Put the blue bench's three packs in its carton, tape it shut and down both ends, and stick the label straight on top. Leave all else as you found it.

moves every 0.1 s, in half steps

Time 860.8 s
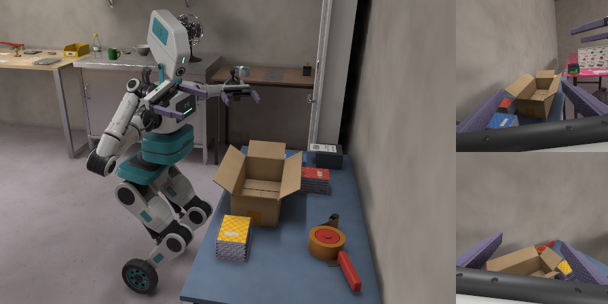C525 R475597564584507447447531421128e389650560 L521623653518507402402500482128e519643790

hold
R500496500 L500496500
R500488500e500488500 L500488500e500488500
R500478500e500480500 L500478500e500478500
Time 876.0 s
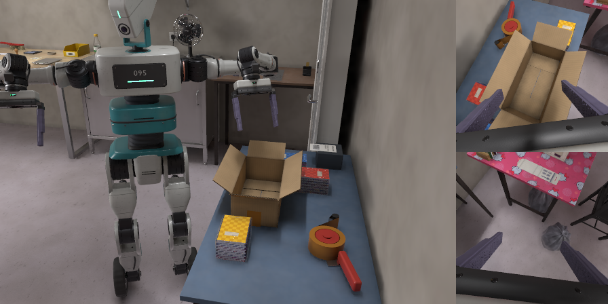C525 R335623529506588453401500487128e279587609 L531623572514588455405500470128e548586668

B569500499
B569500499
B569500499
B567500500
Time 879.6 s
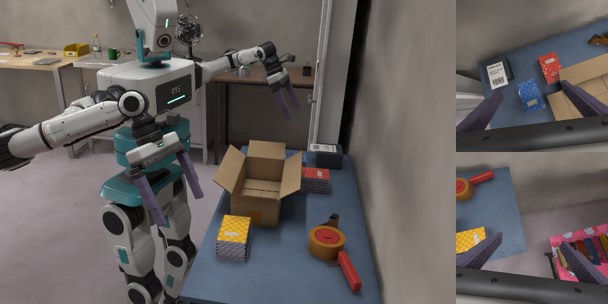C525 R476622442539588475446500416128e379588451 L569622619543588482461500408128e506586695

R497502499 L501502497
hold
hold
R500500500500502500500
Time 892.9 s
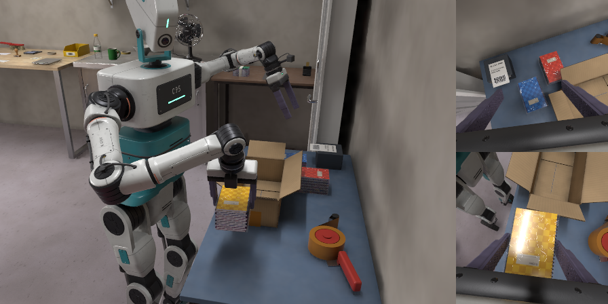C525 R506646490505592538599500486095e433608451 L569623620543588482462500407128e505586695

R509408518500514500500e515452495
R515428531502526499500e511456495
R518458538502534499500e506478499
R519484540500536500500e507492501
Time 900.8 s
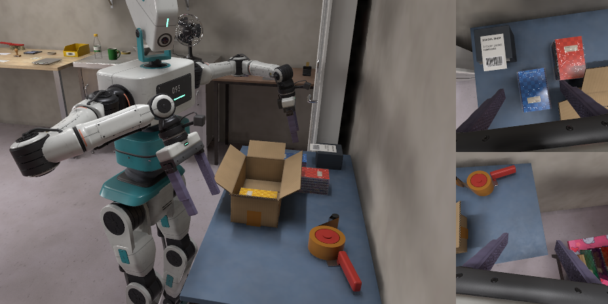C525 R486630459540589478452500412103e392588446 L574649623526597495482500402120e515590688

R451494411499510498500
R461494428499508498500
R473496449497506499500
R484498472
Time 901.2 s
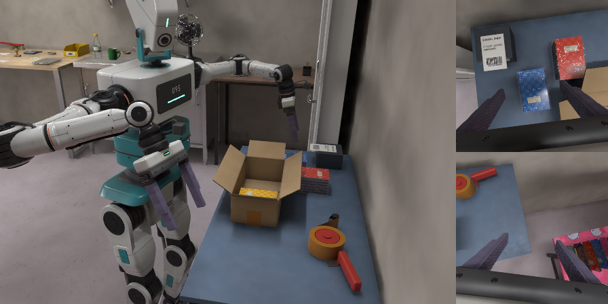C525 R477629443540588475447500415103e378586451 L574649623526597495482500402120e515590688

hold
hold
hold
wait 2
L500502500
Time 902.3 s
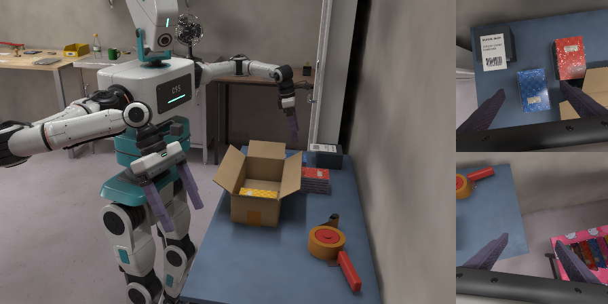C525 R476629442539588474446499416103e377586451 L574650623526596495482500402120e515590688

L500544500
L500558500
L500564500
L500564500
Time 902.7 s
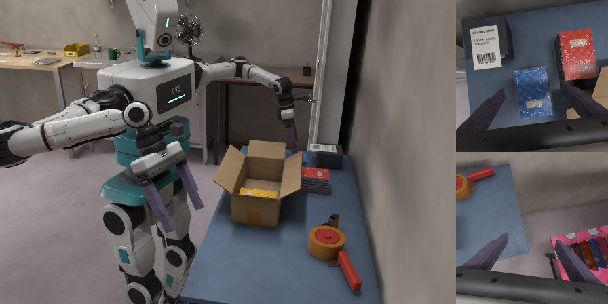C525 R476629442540588474446499416103e377586451 L574663623525597495482500402120e515592688

L500562500
L500558500
L500552500
L500546500
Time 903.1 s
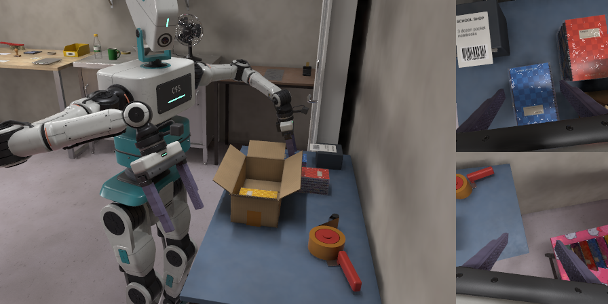C525 R476629442539588474446499416103e377586451 L574675623526597495482500402120e516595687

L500538500
L499522498
L500508500
hold
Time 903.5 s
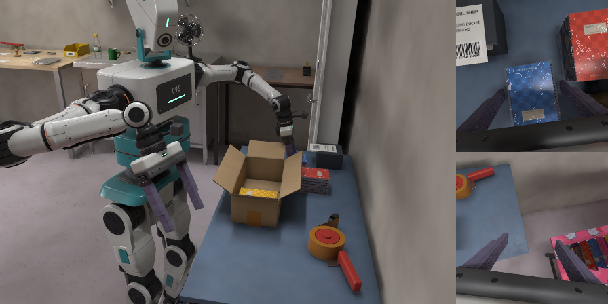C525 R476629442539588474446499416103e377586451 L574679623526597495482500402120e516596686

L498500501
L498500501500500500460
L500500500500500500460
L500500500500500500460
L500500500500500500460
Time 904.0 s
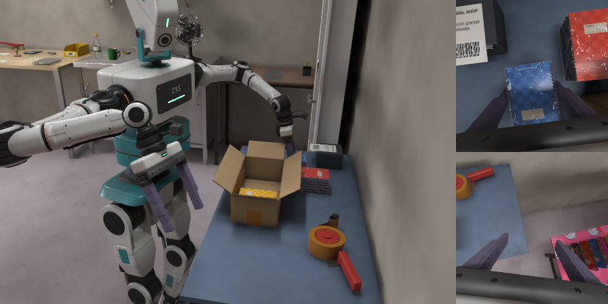C525 R476629442539588474446499416103e377586451 L574679623525597495482500402095e516596686

L500500500500500500460
L500500500500500500490
L503496501500500500490
L510480506500500500490
L519460513
R500500500 L522434514
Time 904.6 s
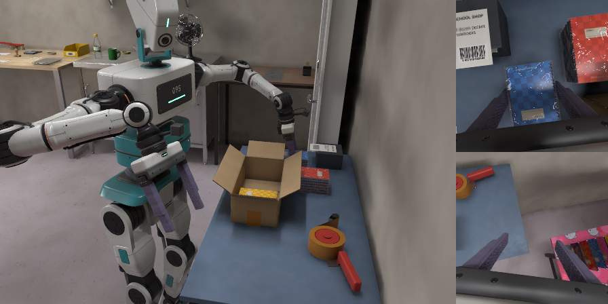C525 R477629442539588474446499416103e377586451 L576676624525597496482500402095e516595687

L519412511
L510398506
L503392501
L499390498
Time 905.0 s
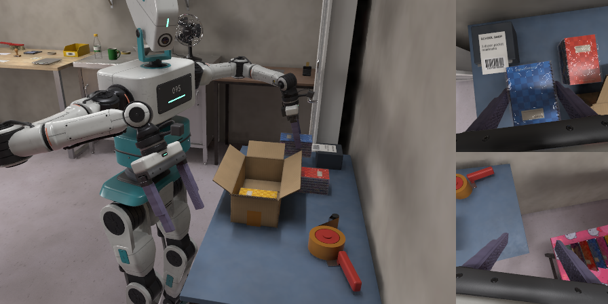C525 R477629442539588474446499416103e377586451 L579655626525597495482500402095e515592688

L497392495e508478494
L484400481
L470412461500502500500
L451442439
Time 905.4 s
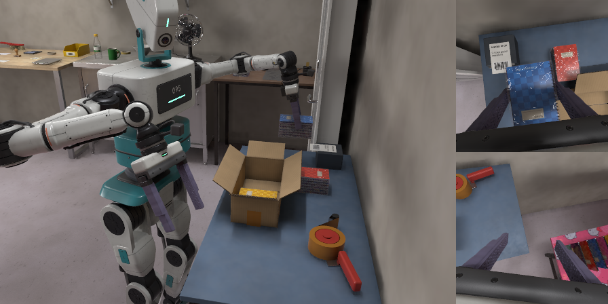C525 R477629442539588474446499416103e377586451 L575634622525597495482500402095e518588685

L440470425
L432490419
L432496417500502500500
L432498417e540494450
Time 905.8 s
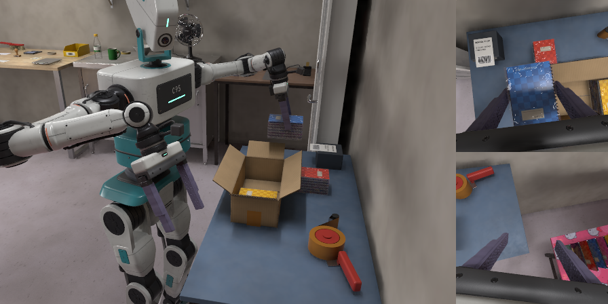C525 R477629442539588474446499416103e377586451 L561630605526597496481500402095e526588677

L432498417e541492443
L432498417498502501500e542494431
L432502419e542498425
L442522430e533506431
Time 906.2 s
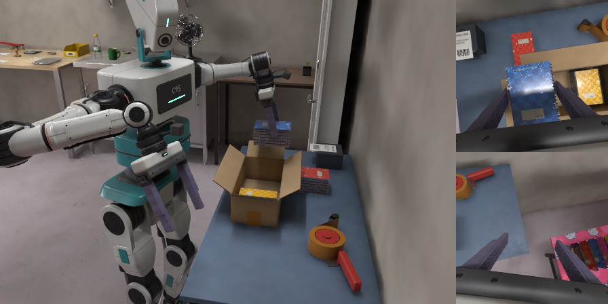C525 R477629442539588474446499416103e377586451 L546631587526596495480500402095e535587662

L455546448500502500500e520518448
L475554472e508524476
L492548493e500520500
L498528501
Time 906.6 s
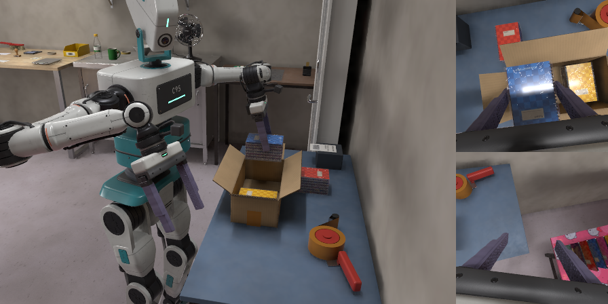C525 R477629442539588474446499416103e377586451 L540642580526596495480500402095e538591655

hold
hold
hold
L498516501
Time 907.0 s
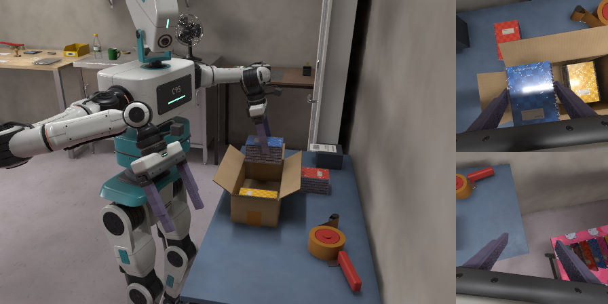C525 R477629442539588474446499416103e377586451 L540643580526596494480500402095e537592656

L496538502500498500500
L496554502
L496560502
L496566502
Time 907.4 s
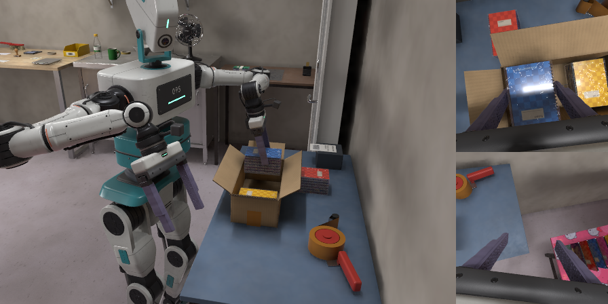C525 R477629442539588474446499416103e377586451 L540656580526596495480500402095e537597657

L498568501
L500568500
L500564500
L498552501
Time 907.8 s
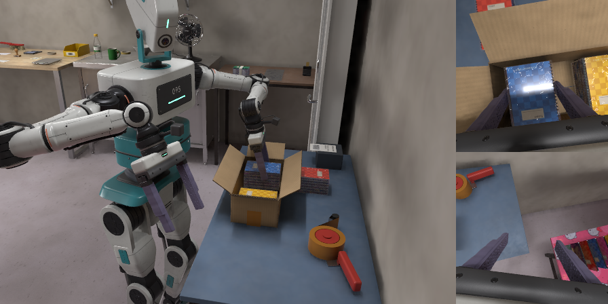C525 R477629442539588474446499416103e377586451 L540672580526596495480500402095e535604658

L498536501
L498524501e498504496
L499518498
L500508500
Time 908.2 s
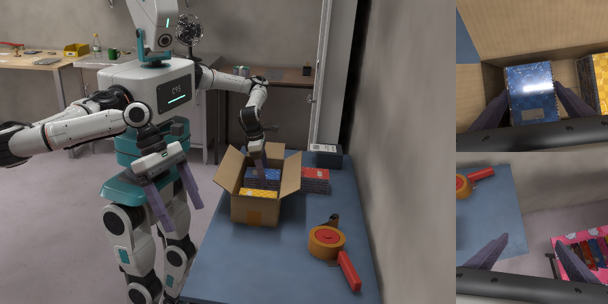C525 R477629442539588474446499416103e377586451 L540678580526596495480500402095e535606657

hold
hold
L498500501500500500514
L498500501500500500508
hold
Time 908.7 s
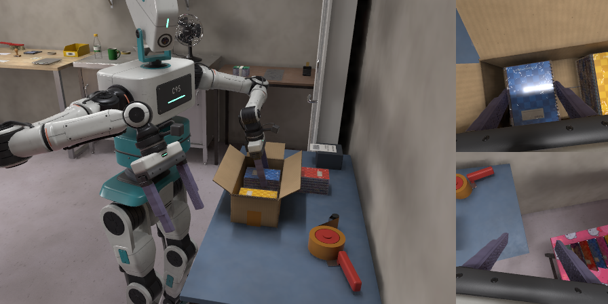C525 R476629442539588474446499416103e377586451 L540678580526597495480500402098e535606657

hold
hold
hold
L500498500
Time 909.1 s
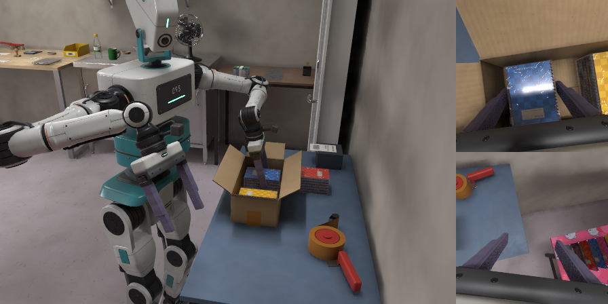C525 R476629442539588474446499416103e377586451 L540678580526597495480500402103e534606658

L500486500
L500472500
L500462500
L500456500
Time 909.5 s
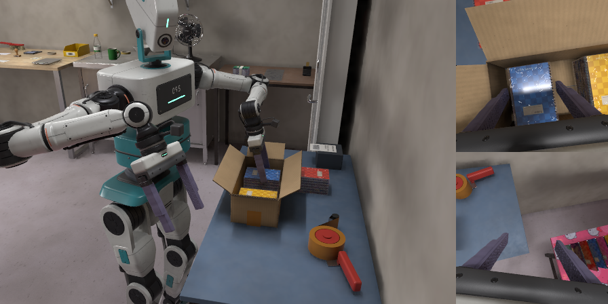C525 R476629442539588474446499416103e377586451 L540671580526596495480500402103e535604658

L502460499
L500470500
L500484500
hold
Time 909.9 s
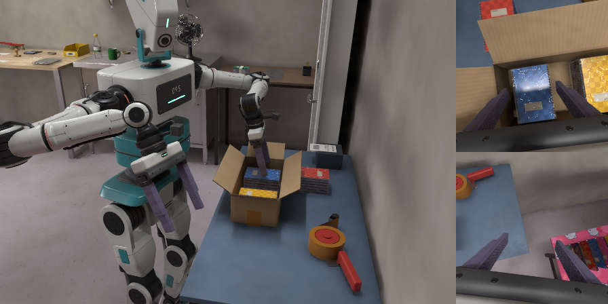C525 R476629442539588474446499416103e377586451 L540665580526597495480500402103e535602658

hold
hold
L497500484500500500460
L493500468500500500460
L493498461500500500460
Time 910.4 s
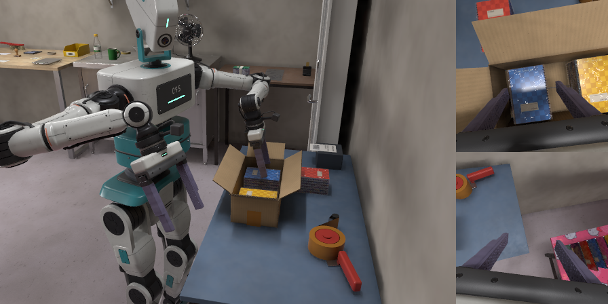C525 R476629442539588474446499416103e377586451 L539666577526597495480500402103e537603654

L493498461
L492498460
L492498460500500500460
L493498461500500500460e509498458
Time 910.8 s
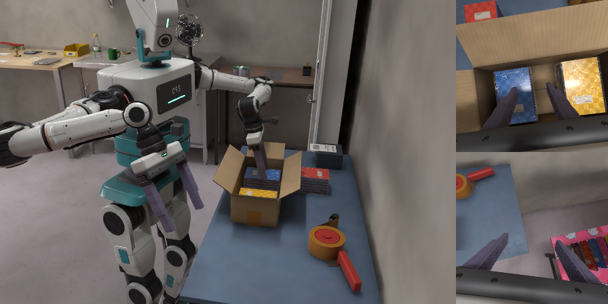C525 R476629442539588474446499416103e377586451 L537665568525597495481500402063e539604644

L491502462500500500460e507498459
L493512466500500500460
L494522474500500500460
L498534486498500501472
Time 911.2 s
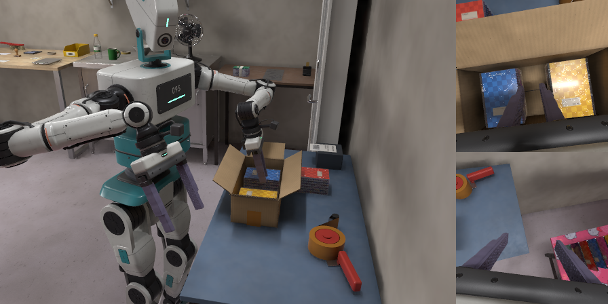C525 R476629442539588474446499416103e377586451 L536668561525597496481501402023e540605636

L500540496
L500540500
L500536500
L500522500
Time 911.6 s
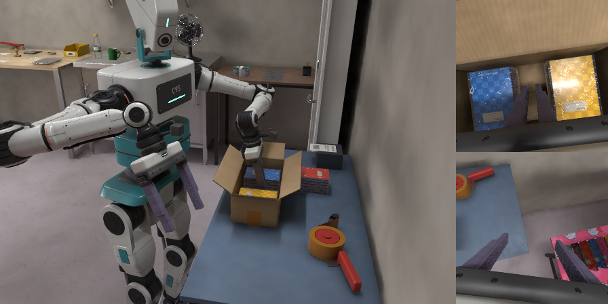C525 R476629442539588474446499416103e377586451 L536676560525597495481500402016e539609636

hold
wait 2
L500500500500500500540
L500500500500500500540
L500500500500500500540
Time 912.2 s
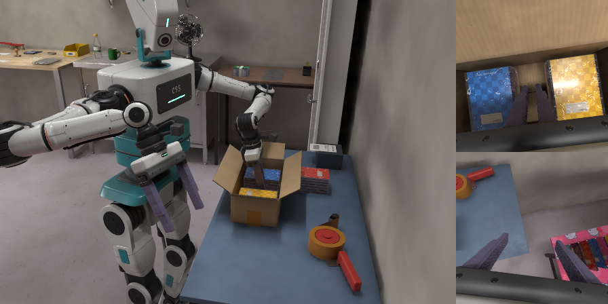C525 R476629442539588474446499416103e377586451 L536677560525597495481500402016e539609636

L500500500500500500540
L500500500500500500540
L500500500500500500540
L500500500500500500540
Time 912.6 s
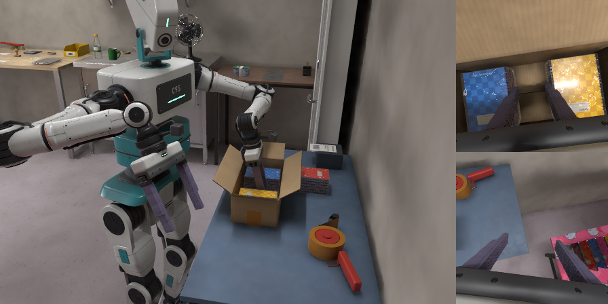C525 R476629442539588474446499416103e377586451 L536677560525597495481500402056e539609636

L500500500500500500540
L500500500500500500540
L500500500500500500523
hold
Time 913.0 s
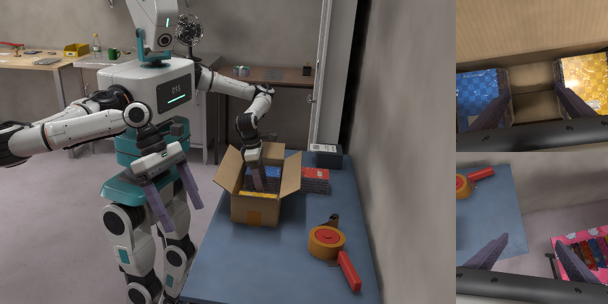C525 R476629442539588474446499416103e377586451 L536677560525597495481500402096e539609636

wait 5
L500500500500500500487
hold
hold
hold
hold
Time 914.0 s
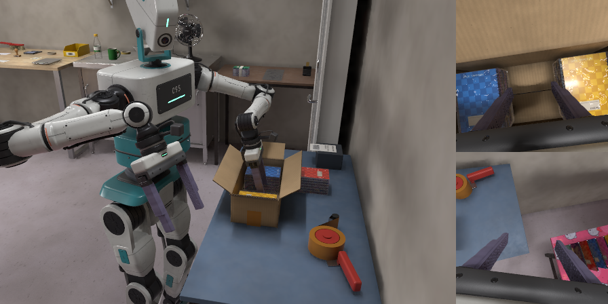C525 R476629442539588474446499416103e377586451 L536677560525597495481500402084e539609636

hold
L500488500
L500466500
L501446502
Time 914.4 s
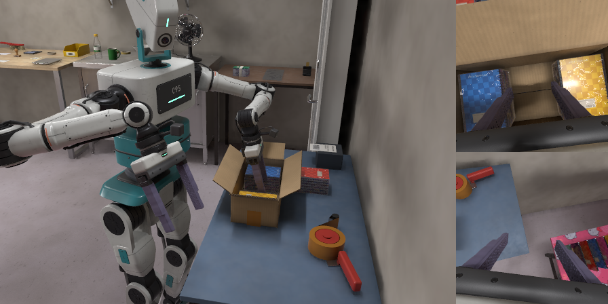C525 R477629442539588474446499416103e377586451 L536672560525597495481500402084e539608636

L501432502
L505420502
L513410505502500499500
L520406510
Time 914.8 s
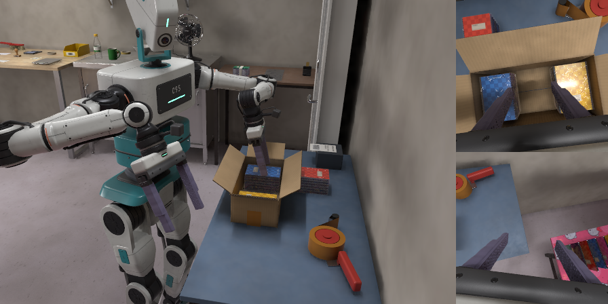C525 R476629442539588474446499416103e377586451 L538654561526597495480500402084e541600636

L527408514e507434514
L542424522e501430530
L563448530e496456542
L580472537
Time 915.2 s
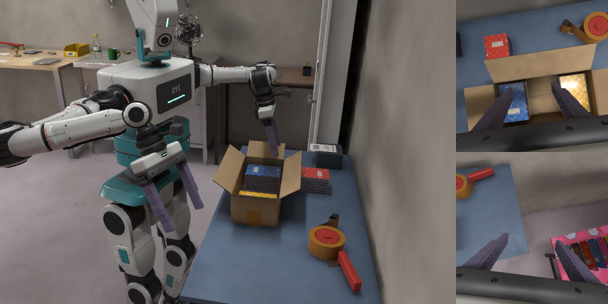C525 R476629442540588474446499416103e377586451 L549639566525597495480500402084e541588642

L587490543
L587498543
L587502543
L588502544
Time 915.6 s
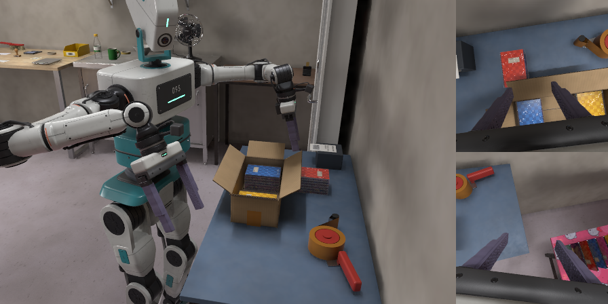C525 R476629442540588474446499416103e377586451 L568639576525597495480500402084e539588651

L588500544
L584510542499500498500
L577528536
L560540529
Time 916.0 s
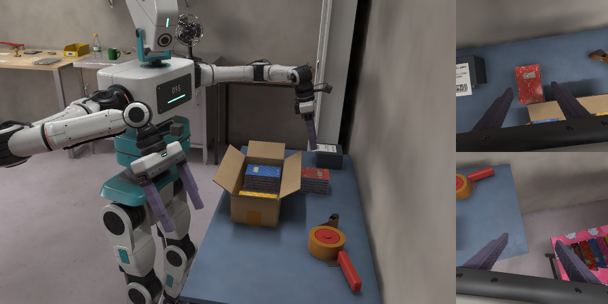C525 R476629442540588474446499416103e377586451 L586643585525597495480500402084e538589655

L537542518
L518530509
L506514504
hold
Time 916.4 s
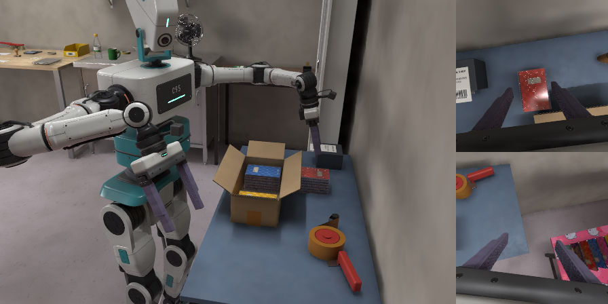C525 R476629442539588474446499416103e377586451 L590648586525597495480500402084e537592656

hold
L497522499500500500536
L497544499
L500558500
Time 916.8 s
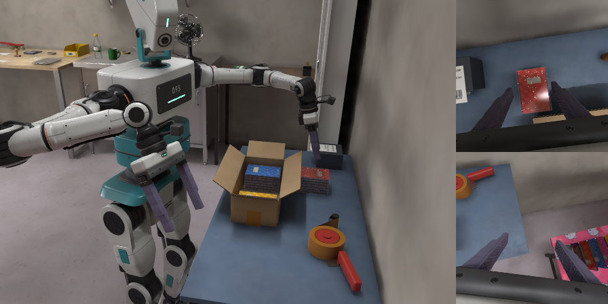C525 R476629442539588474446499416103e377586451 L589654586525597495480500402084e537594656

L502564499
L499566498
L500562500
L500556500
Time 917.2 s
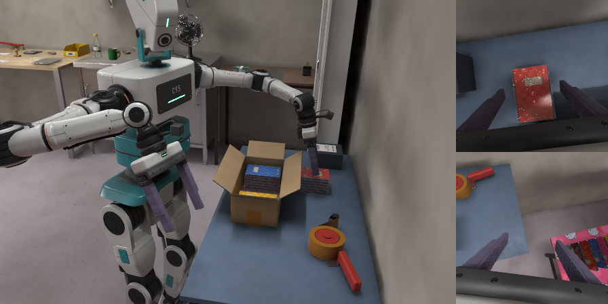C525 R476629442539588474446499416103e377586451 L589668586525597495480500402120e537599656

L500552500e497512499
L498548501
L500538500
L500522500
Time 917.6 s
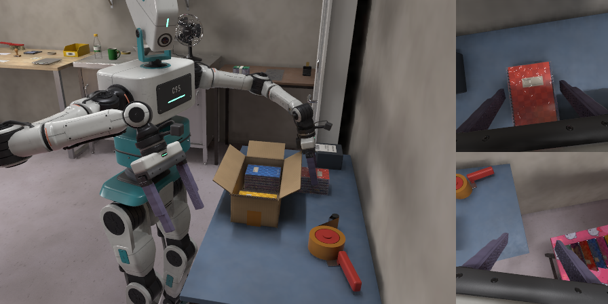C525 R476629442539588474446499416103e377586451 L589678586525597495480500402120e536602655

hold
L500500500
hold
L500500500500502500460
L500500500500502500460
L500500500500500500460
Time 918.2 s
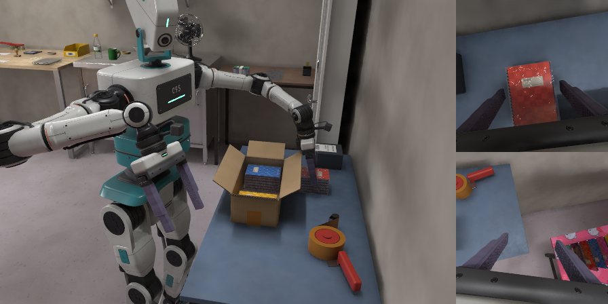C525 R476629442539588474446499416103e377586451 L589678586525597495479500402120e536602655

hold
L500500500500500500460
L500500500500500500460
L503496501500500500490
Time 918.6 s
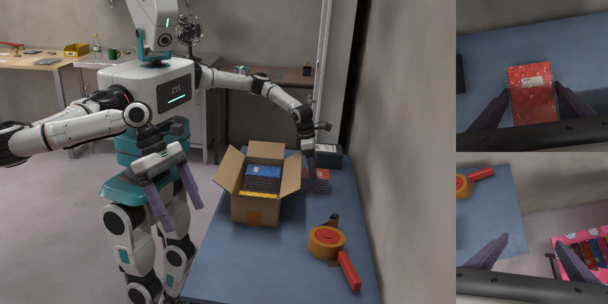C525 R476629442539588474446499416103e377586451 L589678586525597495480500402095e536602655

L516486497500500500490
L534470493500500500490
L548458488
L550448489
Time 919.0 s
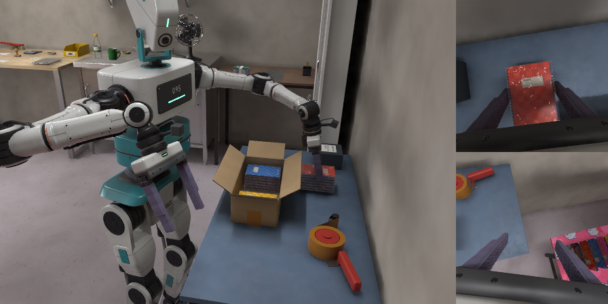C525 R477629442539588474446499416103e377586451 L596673585525597495480500402095e538601651

L534424493
L513400496
L502390499499500498500
L497388499
